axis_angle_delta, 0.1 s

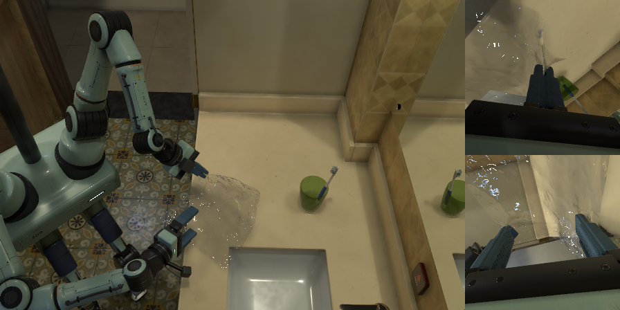R 350 228 842, -20 97 -17, 3 -16 -99, 93. L 275 337 916, 28 54 -80, -3 83 55, 3. Camera 918 -158 1961, -46 45 -77, 69 73 1

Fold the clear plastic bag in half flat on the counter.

right position: 0.0 0.0 -0.1; rotation: -0.95 -0.26 0.19 0.4; gripper: 9.4
left position: 0.1 1.7 0.2; rotation: -1.00 -0.03 0.00 13.4; gripper: 0.5
